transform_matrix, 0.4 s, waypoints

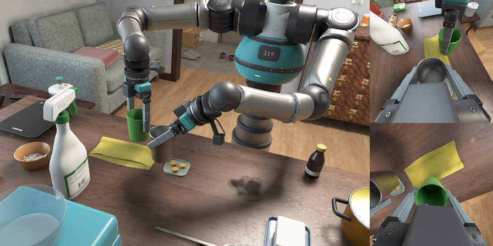R 354 -324 828, -1 0 -100, -51 -86 0, 70. L 428 -224 847, -6 -70 -71, -100 9 0, 71. Camera 1043 27 1292, -82 -25 -51, -32 94 6
right matrix: 0.859 -0.512 -0.011 0.354 -0.512 -0.859 0.003 -0.324 -0.012 0.003 -1.000 0.828; gripper: 0.070
left matrix: -0.069 -0.996 -0.062 0.428 -0.709 0.092 -0.699 -0.224 0.702 -0.005 -0.712 0.847; gripper: 0.071

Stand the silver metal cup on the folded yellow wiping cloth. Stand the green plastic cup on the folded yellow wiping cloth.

right matrix: 0.859 -0.512 -0.008 0.388 -0.512 -0.859 -0.001 -0.408 -0.007 0.005 -1.000 0.823; gripper: 0.068
left matrix: -0.017 -1.000 -0.011 0.400 -0.713 0.020 -0.701 -0.297 0.701 -0.004 -0.713 0.837; gripper: 0.069
